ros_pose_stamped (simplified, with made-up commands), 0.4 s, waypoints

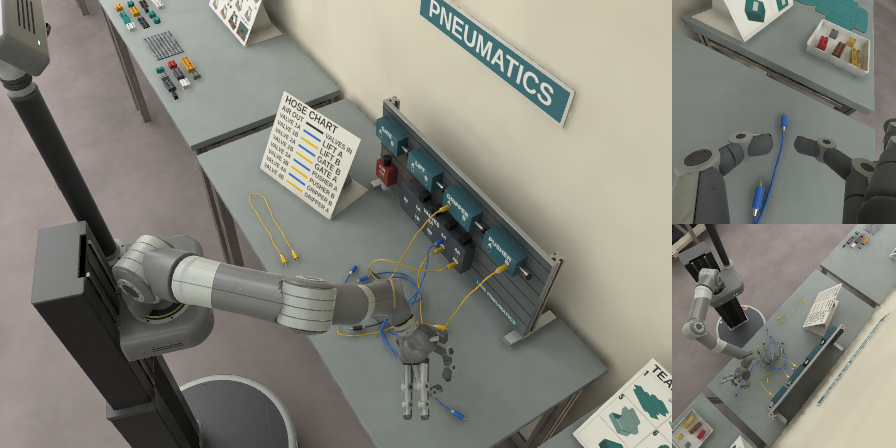R 691 -248 85, 37 -65 -67, -77 -61 16, 25, tips 0 -25 158, 30 124 157, 0 23 160, -30 124 157. Base. Camera 298 -835 1515, 14 63 -76, 97 -24 -2
pose: {position: {x: 0.6908, y: -0.2479, z: 0.0853}, orientation: {x: 0.836, y: -0.366, z: 0.330, w: 0.242}}
gripper: {position: 0.0246}
thumb: {thumb_x: 0.0000, thumb_y: -0.0253, thumb_z: 0.1580}
index: {index_x: 0.0303, index_y: 0.1242, index_z: 0.1570}
middle: {middle_x: 0.0000, middle_y: 0.0226, middle_z: 0.1600}
ring: {ring_x: -0.0303, ring_y: 0.1245, ring_z: 0.1572}
base: {forward: 0.0000, left: 0.0000, turn_left: 0.000}

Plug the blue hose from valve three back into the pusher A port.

pose: {position: {x: 0.7004, y: -0.2720, z: 0.0583}, orientation: {x: 0.822, y: -0.409, z: 0.315, w: 0.241}}
gripper: {position: 0.0148}
thumb: {thumb_x: 0.0000, thumb_y: -0.0239, thumb_z: 0.1580}
index: {index_x: 0.0303, index_y: 0.1248, index_z: 0.1567}
middle: {middle_x: 0.0000, middle_y: 0.0222, middle_z: 0.1602}
ring: {ring_x: -0.0303, ring_y: 0.1245, ring_z: 0.1570}
